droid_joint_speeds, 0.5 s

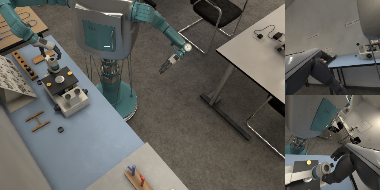R joints 94 66 -87 119 120 -69 -54, 345 -203 386, 2 0 -100, -21 98 0, 60, tips 15 9 125, 21 84 125, 4 84 125. L joints -46 4 59 82 123 -94 -88, 45 399 150, 46 -58 -67, -83 -1 -55, 96, tips 15 12 123, 21 -106 124, 4 -106 125. Torso joints 423. Base. Camera 1142 481 1471, -54 -10 -84, -26 96 6

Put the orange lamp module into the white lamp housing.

[0.29, -0.05, 0.10, -0.09, 0.24, -0.24, 0.13, 0.37, 0.000, 0.000, 0.000, 0.000, 0.000, 0.000, 0.000, 0.000, 0.000, 0.00, 0.00, 0.00, 0.01, 0.00, 0.00, 0.00, 0.00, 0.000, 0.000, 0.000, 0.000, 0.000, 0.000, 0.000, 0.000, 0.000, -0.002, 0.000, 0.000, 0.000]
